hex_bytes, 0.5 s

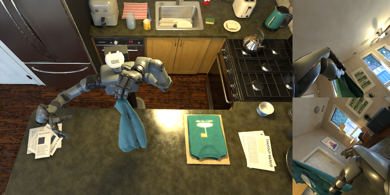R -495 1037 340, 100 -3 -2, -2 -1 -100, 96, tips 17 -13 122, 29 106 123, 6 107 125, -18 107 121. L -118 626 330, -36 25 -90, 10 97 23, 0, tips 12 -40 122, 24 -47 124, 6 -58 125, -13 -48 119. Base. Camera 1459, -1 89 46, 100 1 0

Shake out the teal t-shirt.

800800800800800800000800800800800800800800800800800800800800800800800800800FFF800800800800800800800800800800800800800800800
